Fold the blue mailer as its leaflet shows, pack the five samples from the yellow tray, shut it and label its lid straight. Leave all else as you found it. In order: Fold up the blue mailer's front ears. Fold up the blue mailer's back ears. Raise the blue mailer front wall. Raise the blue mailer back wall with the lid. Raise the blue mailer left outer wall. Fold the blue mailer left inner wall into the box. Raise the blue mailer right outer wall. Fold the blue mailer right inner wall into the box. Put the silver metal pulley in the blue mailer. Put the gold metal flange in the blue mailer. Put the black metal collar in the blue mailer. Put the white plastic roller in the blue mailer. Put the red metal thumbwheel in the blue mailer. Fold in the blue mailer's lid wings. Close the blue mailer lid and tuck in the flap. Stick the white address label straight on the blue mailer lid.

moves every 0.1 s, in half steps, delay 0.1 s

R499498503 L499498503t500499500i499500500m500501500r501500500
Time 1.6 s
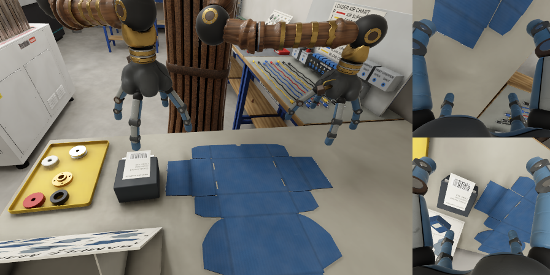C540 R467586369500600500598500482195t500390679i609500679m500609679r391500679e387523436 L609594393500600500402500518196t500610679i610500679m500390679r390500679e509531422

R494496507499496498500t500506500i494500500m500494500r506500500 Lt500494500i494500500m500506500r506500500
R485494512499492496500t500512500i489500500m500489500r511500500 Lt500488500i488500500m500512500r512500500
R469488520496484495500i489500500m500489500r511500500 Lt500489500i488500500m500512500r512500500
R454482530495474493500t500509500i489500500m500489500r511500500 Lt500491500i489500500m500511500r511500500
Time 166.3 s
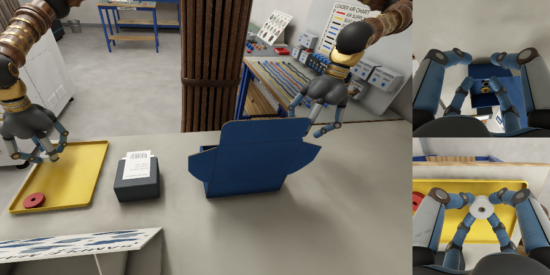C540 R377621365500600499557501582042t500469678i532501678m500530678r471500678e362528467 L593597384485598484582504443055t500537679i537500679m500463679r463500679e679513466

R503498501
Ri476497488
hold
hold
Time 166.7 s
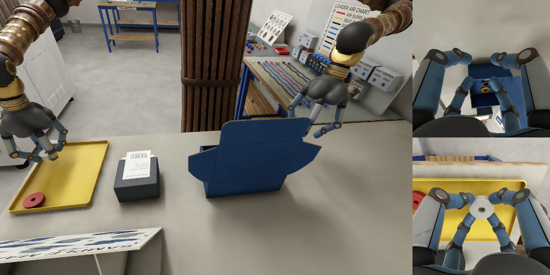C540 R377621365500600500557500582042t500469678i532501678m500530678r471500678e362527466 L593597383485598484582504443055t500537679i537500679m500463679r463500679e679513466

R503468503e492480497
R510442503
R537438501
R571452501500500500500
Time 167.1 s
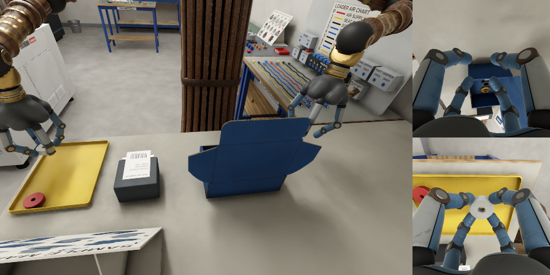C540 R379614365500600500558500582042t500469678i532501678m500530678r471500678e360524467 L593597384485598484582504443055t500537679i537500679m500463679r463500679e679513466

R592462499
R603470500500500500500
R605476501i476496488m501479489r520500490e512502463
R605476501e514502458
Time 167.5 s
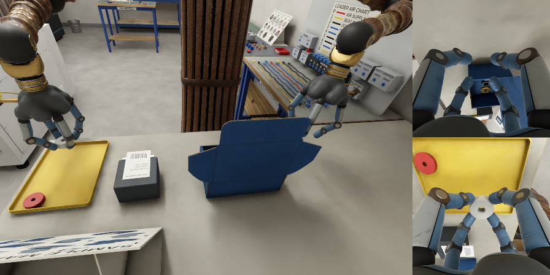C540 R399606365500600499558501582042t500469678i532501678m500530678r471500678e361523463 L593597384485598484582504443055t500537679i537500679m500463679r463500679e679513466

R603476502499498498500e518504457
R604474499
R604474499
R605476501
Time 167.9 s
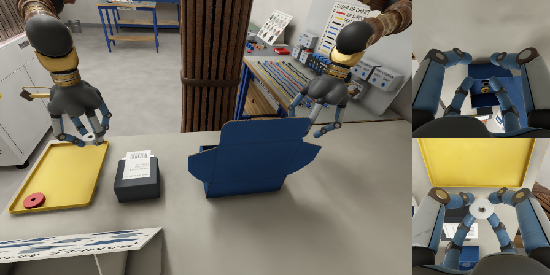C540 R422601365500600499557501582041t500469679i532500678m500530678r471500678e364524455 L593597384485598484582504443055t500537679i537500679m500463679r463500679e679513466

R605478501499500498500
R605478501
R604482499498500501500
R603486500
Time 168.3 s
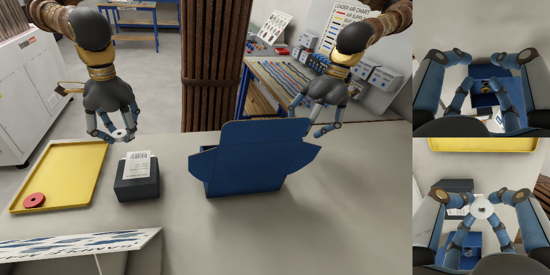C540 R445596365500600498557501582041t500469679i532500678m501530678r471500678e371526443 L593597384485598484582504443055t500537679i537500679m500463679r463500679e679513466

R605490501e550508434
R605494501499498498500e552508435
R605498501e559512437
R605502501e565514439
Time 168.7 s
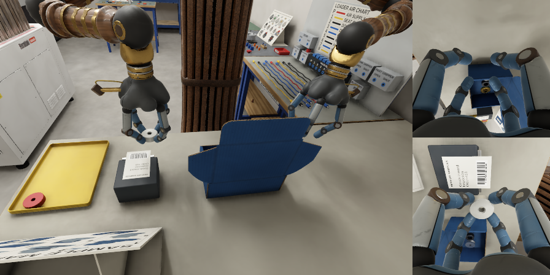C540 R468595364500600497557502582041t500469679i532500678m501530678r471500678e382528429 L593597384485598484582504443055t500537679i537500679m500463679r463500679e679513466

R603508500497500499500e568516442
R603510500e571516445
R605512501e576516448
R605512501e582514450
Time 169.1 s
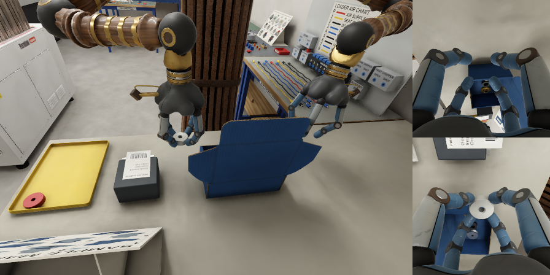C540 R491597364500600497557503582041t500469679i532500678m501530678r471500678e397531416 L593597384485598484582504443055t500537679i537500679m500463679r463500679e679513466

R603514502e583514454
R603512502497500499500t501517492i475495488m500479490r519499490e584512457
R603512502e586508461
R603512500e589506464
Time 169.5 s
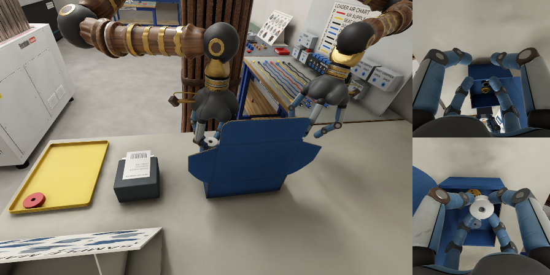C540 R515600364500600497557503582041t500469679i532500678m500530678r471500678e415534406 L593597384485598484582504443055t500537679i537500679m500463679r463500679e679513466

R603514500497498497500e590504468
R598516499
R583532499
R561552498497500499500
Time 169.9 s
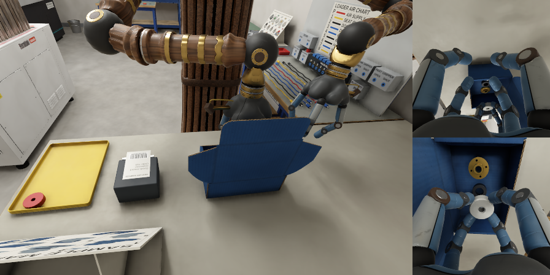C540 R537604364500600496556503583041t500469679i532500678m501530678r471500678e435535399 L593597384484598484582504443055t500537679i537500679m500463679r463500679e679513466

R536570499
R516580498
R504576499
R498560501t501513494i481497491m500485493r514499493e508520510
